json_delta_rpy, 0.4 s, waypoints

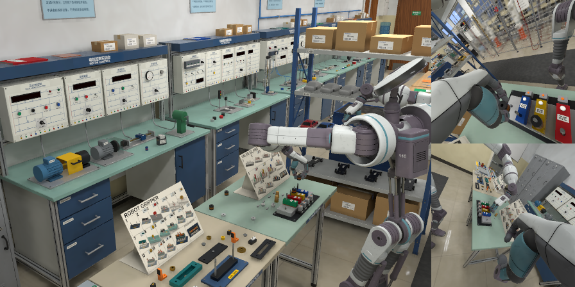R 597 -400 384, 0 0 -100, 17 99 1, 22, tips 24 29 133, 25 88 135, 9 54 92. L 568 53 148, 0 -1 -100, 35 94 0, 17, tips 21 -40 153, 34 -77 154, 9 -76 154. Base. Camera -1105 1653 1169, 81 -49 -34, -52 -86 0

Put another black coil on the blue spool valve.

{"right": {"position": {"x": 0.4, "y": -0.5, "z": -0.1}, "thumb": {"thumb_x": 0.0, "thumb_y": 0.0, "thumb_z": -0.1}, "index": {"index_x": -0.1, "index_y": 0.0, "index_z": -0.1}, "middle": {"middle_x": 0.0, "middle_y": -0.6, "middle_z": -0.3}}, "left": {"position": {"x": -12.4, "y": 16.4, "z": -7.5}, "rotation": {"roll": 0.3, "pitch": 0.4, "yaw": -0.3}, "grip": 0.02, "thumb": {"thumb_x": 1.1, "thumb_y": -15.2, "thumb_z": -4.7}, "index": {"index_x": -2.0, "index_y": 9.0, "index_z": -3.0}, "middle": {"middle_x": -0.3, "middle_y": 7.9, "middle_z": -3.0}}, "base": {"forward": 0.1, "left": -0.1, "turn_left": 0.0}}
